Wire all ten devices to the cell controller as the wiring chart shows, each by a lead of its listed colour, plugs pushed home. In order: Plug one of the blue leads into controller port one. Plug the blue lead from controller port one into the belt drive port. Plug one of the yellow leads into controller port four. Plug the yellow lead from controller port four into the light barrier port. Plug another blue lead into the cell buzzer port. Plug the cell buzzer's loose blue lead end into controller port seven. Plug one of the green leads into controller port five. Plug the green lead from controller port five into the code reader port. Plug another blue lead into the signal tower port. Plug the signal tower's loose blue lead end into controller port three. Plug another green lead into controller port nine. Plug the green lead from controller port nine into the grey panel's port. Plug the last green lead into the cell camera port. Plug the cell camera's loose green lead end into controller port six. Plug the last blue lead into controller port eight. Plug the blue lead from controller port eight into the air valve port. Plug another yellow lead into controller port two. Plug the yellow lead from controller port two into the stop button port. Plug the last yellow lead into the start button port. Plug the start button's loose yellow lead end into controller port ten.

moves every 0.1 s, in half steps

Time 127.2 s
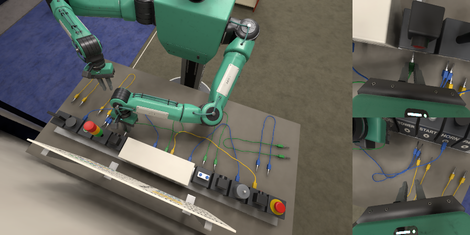C566 R416668362502597474400500492021e362621453 L439694319490596474407500537014e536656324

L496496486
L495496482
L494496479
L494496479
R502498501 L492496477
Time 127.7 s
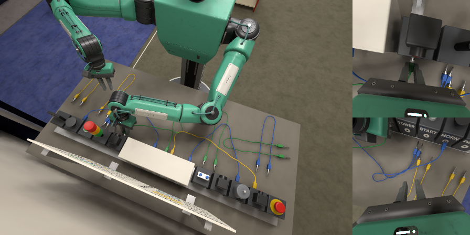C566 R416668363502597474400500492021e362621453 L437694315491596475407501536014e535655325

L493496475
L494496479
L496496484
L496496484
L497498489
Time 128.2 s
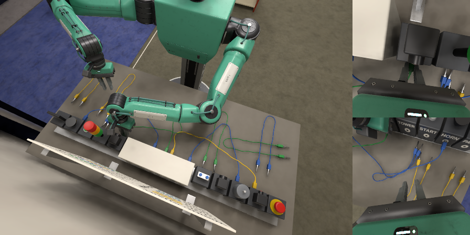C566 R416668363502597474400500492021e362621453 L436694313491596475407501537014e534654325

L501498496494500505500
hold
hold
L501496496
hold
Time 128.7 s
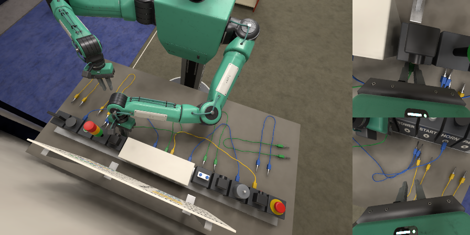C566 R415668363502597474400500492021e362621453 L436694313490596474407500537014e534655325

L502498501500500500500
hold
hold
hold
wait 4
L502498501500500500510
